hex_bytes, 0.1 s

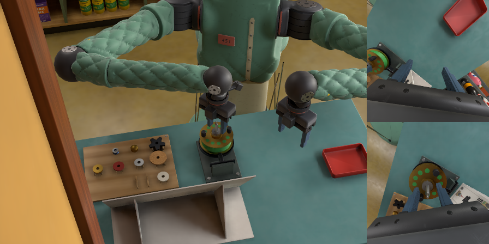R 58 1380 1191, 0 100 0, 78 0 -63, 42. L 283 1311 1088, 0 100 0, 68 0 -73, 75. Camera 1514, -3 75 66, 100 4 0

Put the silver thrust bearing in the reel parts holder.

7FF80883F8008008019DF7FF7FF800800800801511
